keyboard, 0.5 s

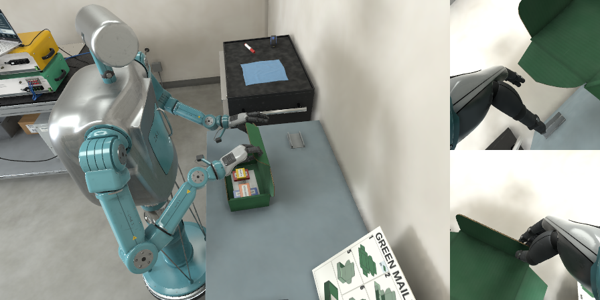R 35 728 700, 68 56 47, 61 -79 5, 12, tips 15 33 124, 24 58 126, 4 62 125. L 72 854 991, 85 52 -6, -51 85 14, 96, tips 15 12 123, 21 -106 124, 4 -106 126. Base. Camera 988, -7 70 71, 100 9 0

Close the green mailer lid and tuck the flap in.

R> d7 f21 s97 k2 e1 l1 z65 thumb 0 -28 0 index -3 28 -1 middle 0 27 0
